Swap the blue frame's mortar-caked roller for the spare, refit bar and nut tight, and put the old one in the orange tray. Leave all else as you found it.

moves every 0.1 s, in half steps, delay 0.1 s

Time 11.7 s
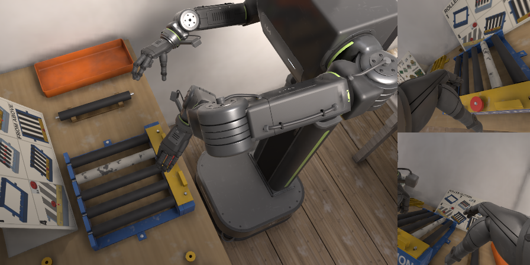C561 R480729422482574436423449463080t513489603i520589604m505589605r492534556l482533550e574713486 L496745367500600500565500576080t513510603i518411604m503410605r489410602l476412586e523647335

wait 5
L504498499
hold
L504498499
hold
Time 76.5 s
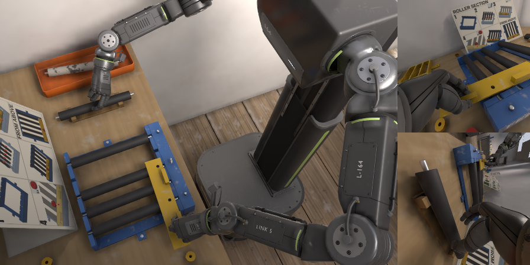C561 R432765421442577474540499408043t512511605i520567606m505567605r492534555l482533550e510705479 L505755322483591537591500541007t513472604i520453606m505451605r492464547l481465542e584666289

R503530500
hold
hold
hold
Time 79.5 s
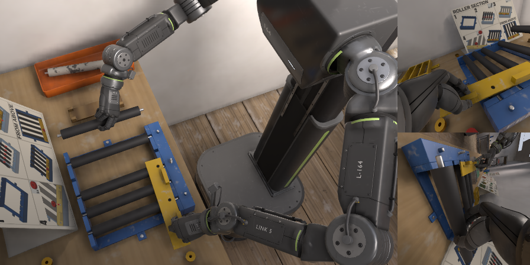C561 R445750389442577475540500408023t513521604i520558605m505558605r491535547l482534543e510707474 L505755322483591537591500541007t513472604i520453606m506451605r492464547l481465542e584666289

R552498380
R549502386t500519494r500501499
R545510397 Lt502488496i498510496
R531522431
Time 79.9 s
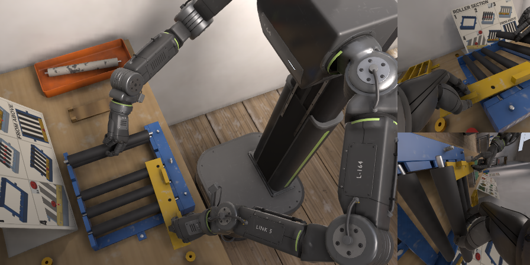C561 R453751369442578475540500408023t512521604i520558605m505558605r491536547l482535543e511710460 L505755322483591537591500541007t513472604i520453606m506451605r492464547l481465542e584666289

R519530464 Lm500502499
R508526491
R503516500
R503506503
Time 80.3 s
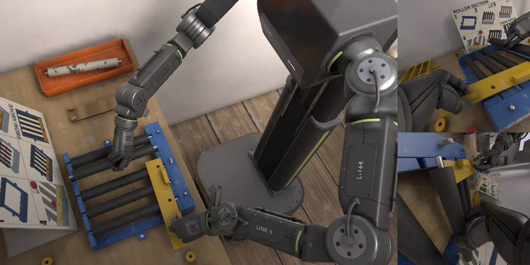C561 R455756364442577475540500408023t512521604i520557605m505558605r491536547l482535543e513711455 L505755322483591537591500541008t513472604i521453606m506451605r492464547l481465542e584666289

hold
Lt502487496i497511496m499503499
hold
hold
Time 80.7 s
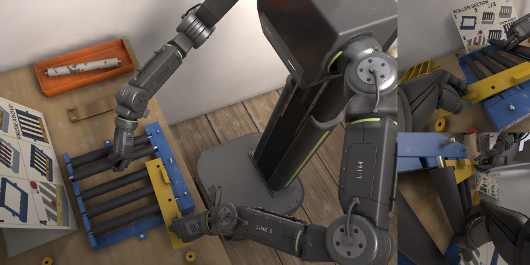C561 R456756364442577474540500408023t512521604i520557605m505558605r491536547l482535543e513711455 L505755322483591537591500541008t513472604i520453606m505451606r492464547l481465542e584666289

hold
R501506504
R502516506e508504491
R504524505e510504490 Lt502488496i498510496
R504528505e507504489
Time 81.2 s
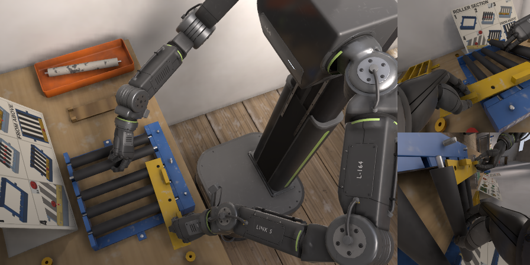C561 R455758364442577474540500408023t512521604i520557605m505558605r491536547l482535543e514711455 L505755322483591537591500541008t513472604i520453606m505451606r492464547l481465542e584666289

R503526503500502503500e502502490
R503524503
R503516503
R503508503500500500500
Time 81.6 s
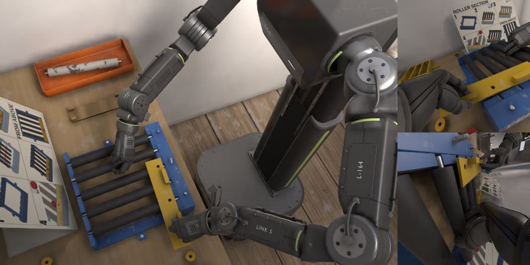C561 R456763364441577475539500408023t512521604i520557605m505558605r491536547l482535543e514712454 L505755322483591537591500541008t513472604i520453606m505451605r492464547l481465542e584666289

hold
hold
R501498502
hold
hold
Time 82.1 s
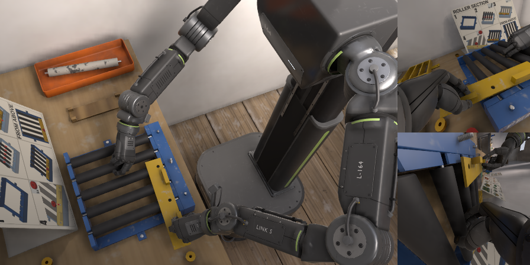C561 R456764364441577475540500408023t512521604i520557605m505558605r491536547l482535543e514711453 L505755322483591537591500541008t513472604i520453606m505451605r492464547l481465542e584666289

R501500502t502515496i499492498m500493498
Rt500505499i499497499m500498499
Rt500499500i500501500m500501500
Rt500499500i500501500m500501500
Rt500499500i500502500m500502500
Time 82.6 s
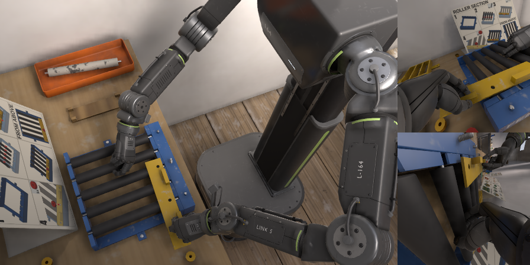C561 R456764364441577475540500408027t512519604i520559605m505559605r491536547l482535543e514711453 L505755322483591537591500541008t513472604i520453606m505451605r492464547l481465542e584666289

Rt500498500i500503500m500502500
Rt500494500i500506500m500506500r500499501l500500501
Rt501494500i500506500m500506500r500498503l500499503
Rr500499505
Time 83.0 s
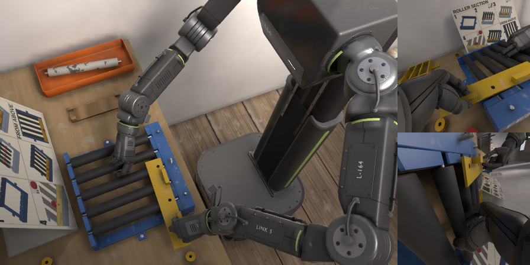C561 R456764364441577475540500408037t512514604i520564605m505564605r491535548l482534544e514711453 L505755322483591537591500541008t513472604i520453606m505451605r492464547l481465542e584666289

Rl501499504
Rr500500502l501499503
Rr500500502l501499503
R501494502m501502501
R503474503r500500502
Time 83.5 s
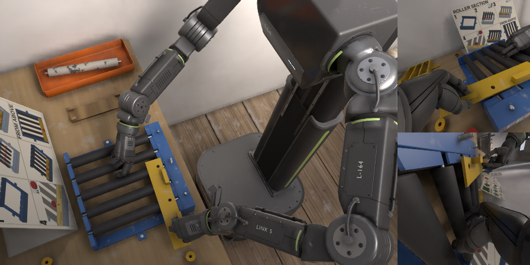C561 R456764364441577475540500408040t513513604i520566605m505565605r491534553l482533549e514711453 L505755322483591537591500541008t513472604i520453606m505451605r492464547l481465542e584666289

R503452503r500500502l500500501
R503428503499500498500
R506416501497504497500m499499500
R513430497494514489500r500500501
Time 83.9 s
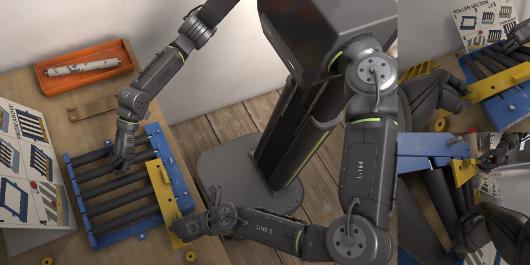C561 R456755364442577475540500408041t513512604i520566605m506567606r491534555l482532550e514711456 L505755322483591537591500541008t513472604i520453606m505451605r492464547l481465542e584666289

R522454495492526481500e516510497
R529476492490532475500e521512494
R531486490487536472500e519510495
R531492490487536472500e514508499
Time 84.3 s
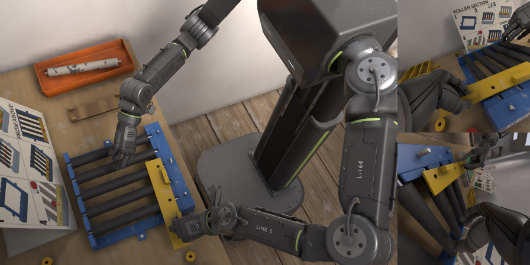C561 R459748363447582479526492404041t513512604i520566605m505566606r492534555l482533550e517713456 L505755322483591537591500541008t513472604i520453606m505451605r492464547l481465542e584666289

R532494489487536472500e511506501
R532494492487536472500e507504502
R532494492487538472500e507502502
R532494492484538471500e508502501
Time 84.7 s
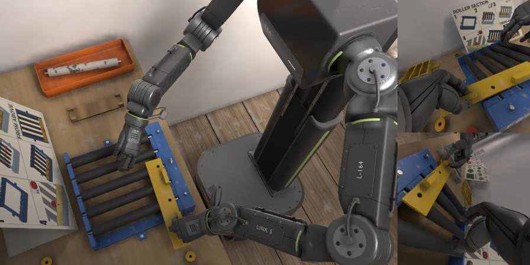C561 R465747362458589483502483402041t513512604i520566605m505566606r492534555l482533550e519714456 L505755322483591537591500541008t513472604i520453606m505451605r492464547l481465542e584666289

R532496492486536473500e507502499
R534496491487536472500e507504499
R532496492487536472500e506504498
R532494492486536470500e503502497
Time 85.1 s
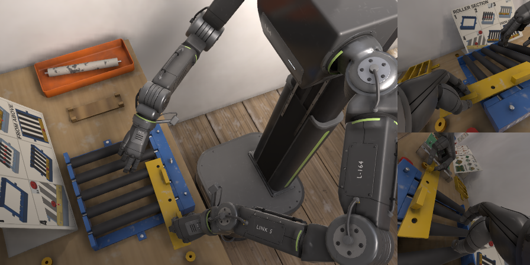C561 R471747360470594485478477405041t513512604i520566605m505566606r492534555l482533550e520715456 L505755322483591537591500541008t513472604i520453606m505451605r492464547l481465542e584666289

R532494492486538470500e503500497
R532496492487536472500e502500496
R531496493487536472500e509504492
R531496493487536472500e511506491
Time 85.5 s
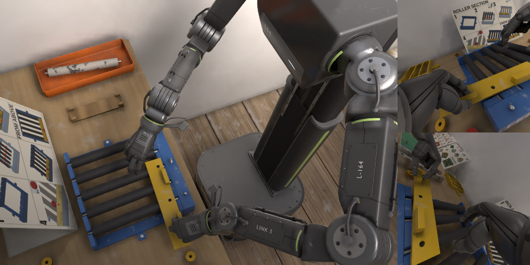C561 R476746358483597483454476414041t513512604i520566605m505566606r492534555l482533550e521715456 L505755322483591537591500541008t513472604i520453606m505451605r492464547l481465542e584666289

R532496495487538472500e517506489
R533496494487538472500e512504490
R533496494487536472500e516506487
R532496492487536472500e510504490
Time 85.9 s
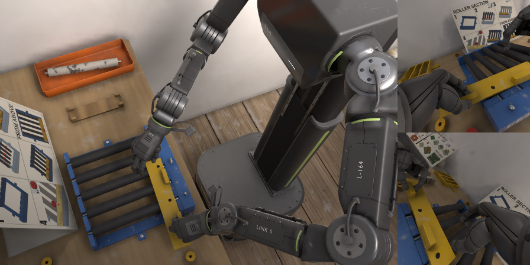C561 R482746357495597478433480429041t513512604i520566605m505566606r492534555l482533550e524716454 L505755322483591537591500541008t513472604i520453606m505451605r492464547l481465542e584666289

R531496493487536472500e514506489
R532496495487536472500e508502491
R532498495487536472500e516504487
R532500495487536472500e524506485
